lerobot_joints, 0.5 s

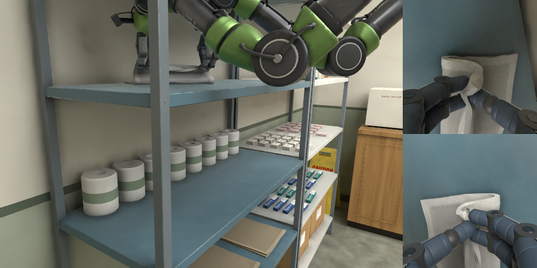R joints -39 41 84 -55 -92 -129, 655 70 1299, 30 -18 -93, -80 48 -36, 0, tips 0 -4 141, 12 7 145, -12 6 144. L joints 9 37 91 35 -77 149, 752 235 1300, 30 -19 -94, 81 -47 35, 0, tips 0 7 142, 12 -9 144, -12 -9 145. Torso joints 838. Camera 137 831 1281, 56 -80 -21, -82 -57 1
{"right_j1.pos": -39.3, "right_j2.pos": 40.6, "right_j3.pos": 84.4, "right_j4.pos": -55.5, "right_j5.pos": -92.0, "right_j6.pos": -129.4, "right_grip.pos": 0, "right_thumb_x.pos": 0.0, "right_thumb_y.pos": -3.6, "right_thumb_z.pos": 140.6, "right_index_x.pos": 11.5, "right_index_y.pos": 7.4, "right_index_z.pos": 144.8, "right_middle_x.pos": -11.5, "right_middle_y.pos": 6.1, "right_middle_z.pos": 144.5, "left_j1.pos": 9.3, "left_j2.pos": 37.1, "left_j3.pos": 91.1, "left_j4.pos": 35.2, "left_j5.pos": -77.0, "left_j6.pos": 149.1, "left_grip.pos": 0, "left_thumb_x.pos": 0.0, "left_thumb_y.pos": 6.8, "left_thumb_z.pos": 141.5, "left_index_x.pos": 11.5, "left_index_y.pos": -8.7, "left_index_z.pos": 144.4, "left_middle_x.pos": -11.5, "left_middle_y.pos": -9.4, "left_middle_z.pos": 144.7, "t1.pos": 838.3}

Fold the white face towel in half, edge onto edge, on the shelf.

{"right_j1.pos": -37.8, "right_j2.pos": 40.9, "right_j3.pos": 83.1, "right_j4.pos": -53.8, "right_j5.pos": -90.9, "right_j6.pos": -129.3, "right_grip.pos": 0, "right_thumb_x.pos": 0.0, "right_thumb_y.pos": 8.8, "right_thumb_z.pos": 134.2, "right_index_x.pos": 11.5, "right_index_y.pos": -5.9, "right_index_z.pos": 138.4, "right_middle_x.pos": -11.5, "right_middle_y.pos": -6.8, "right_middle_z.pos": 138.2, "left_j1.pos": 8.1, "left_j2.pos": 38.3, "left_j3.pos": 88.1, "left_j4.pos": 34.1, "left_j5.pos": -75.5, "left_j6.pos": 148.8, "left_grip.pos": 0, "left_thumb_x.pos": 0.0, "left_thumb_y.pos": -8.0, "left_thumb_z.pos": 133.9, "left_index_x.pos": 11.5, "left_index_y.pos": 4.6, "left_index_z.pos": 138.5, "left_middle_x.pos": -11.5, "left_middle_y.pos": 4.5, "left_middle_z.pos": 138.6, "t1.pos": 838.3}
